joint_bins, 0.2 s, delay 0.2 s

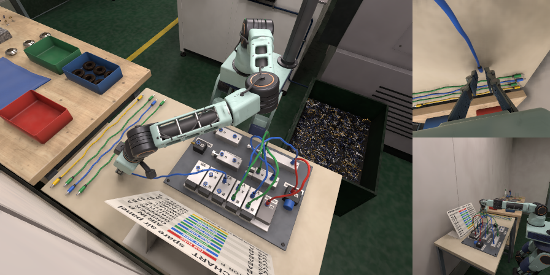R joints -29 83 -78 73 58 61 -131, 653 -201 900, 5 -47 -88, 99 10 0, 22. Torso joints 380. Base. Camera 860 223 1651, -51 -25 -82, -49 87 4

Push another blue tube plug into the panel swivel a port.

128 128 128 128 128 128 128 41 128 128 128 128
